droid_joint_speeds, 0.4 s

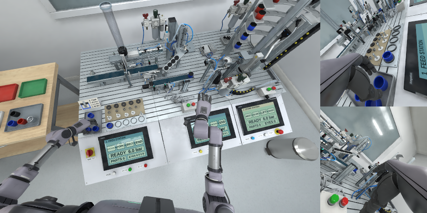R joints -9 6 115 164 35 -167, 523 -217 211, 56 -21 -80, 82 -2 57, 96, tips 15 -12 123, 26 105 124, 5 106 125, -16 106 122, -40 102 103. L joints -31 57 93 87 -28 -46, 312 516 58, 2 -1 -100, -90 43 -3, 48, tips 15 -15 124, 23 -78 126, 5 -79 125, -11 -40 66, -27 -38 59. Torso joints 599. Base. Camera 216 6 886, 36 4 -93, 11 -99 0

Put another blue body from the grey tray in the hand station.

[0.00, 0.01, 0.00, 0.00, 0.00, 0.00, 0.00, 0.000, 0.000, 0.000, 0.000, 0.000, 0.000, 0.000, 0.000, 0.000, 0.000, 0.000, 0.000, 0.000, 0.000, 0.000, 0.00, -0.03, -0.05, 0.06, 0.00, -0.10, 0.49, 0.000, 0.000, 0.000, 0.000, 0.000, 0.000, 0.000, 0.000, 0.000, 0.000, 0.000, 0.000, 0.000, 0.000, 0.000, 0.000, 0.000, 0.000, 0.000]
